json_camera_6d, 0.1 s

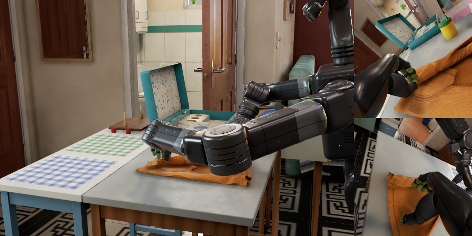R 193 130 1259, 1 97 22, -74 16 -65, 77, tips 15 1 124, 21 93 126, 4 93 125, -13 93 122, -27 92 108. L -34 133 1320, 3 78 63, -2 63 -78, 0, tips 15 -42 122, 21 -57 124, 4 -58 125, -13 -55 122, -27 -57 109. Base. Camera 460, -2 -98 -22
{"right": {"position": [0.193, 0.130, 1.259], "rotation": [0.670, 0.155, -0.726, -0.742, 0.159, -0.651], "gripper": 0.077, "thumb": [0.015, 0.001, 0.124], "index": [0.021, 0.093, 0.126], "middle": [0.004, 0.093, 0.125], "ring": [-0.013, 0.093, 0.122], "little": [-0.027, 0.092, 0.108]}, "left": {"position": [-0.034, 0.133, 1.320], "rotation": [0.999, -0.010, -0.031, -0.018, 0.628, -0.778], "gripper": 0.000, "thumb": [0.015, -0.042, 0.122], "index": [0.021, -0.057, 0.124], "middle": [0.004, -0.058, 0.125], "ring": [-0.013, -0.055, 0.122], "little": [-0.027, -0.057, 0.109]}, "base": [0.000, 0.000, 0.000]}

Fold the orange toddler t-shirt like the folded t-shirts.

{"right": {"position": [0.192, 0.136, 1.256], "rotation": [0.695, 0.146, -0.704, -0.719, 0.163, -0.676], "gripper": 0.077, "thumb": [0.015, 0.000, 0.124], "index": [0.021, 0.093, 0.126], "middle": [0.004, 0.093, 0.125], "ring": [-0.013, 0.093, 0.122], "little": [-0.027, 0.095, 0.107]}, "left": {"position": [-0.035, 0.141, 1.317], "rotation": [1.000, -0.017, 0.004, 0.014, 0.642, -0.766], "gripper": 0.000, "thumb": [0.016, -0.045, 0.121], "index": [0.021, -0.055, 0.123], "middle": [0.004, -0.058, 0.124], "ring": [-0.013, -0.055, 0.122], "little": [-0.027, -0.057, 0.109]}, "base": [0.000, 0.000, 0.000]}
